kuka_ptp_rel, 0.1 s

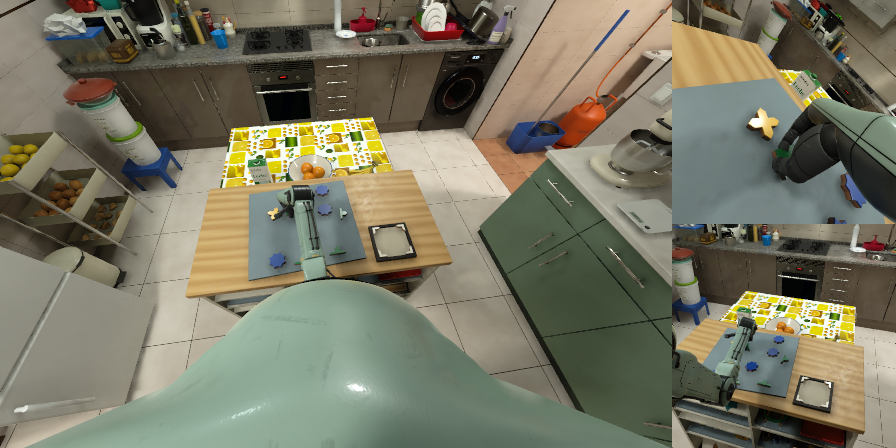R joints -12 22 79 15 -66 -24, 693 198 33, 2 1 -100, 83 56 2, 4, tips 19 39 148, 21 73 150, 8 53 86, -13 48 76. Torso joints 780. Camera 100 -1 847, 54 -1 -84, -2 -100 0

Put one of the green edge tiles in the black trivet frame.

PTP_REL {A1 0.05, A2 0.02, A3 0.45, A4 -0.02, A5 -0.47, A6 0.08}
GRIP(0.0)
SET_middle({middle_x 0.0, middle_y 0.0, middle_z -1.3})
SET_ring({ring_x 0.0, ring_y 0.0, ring_z -1.3})
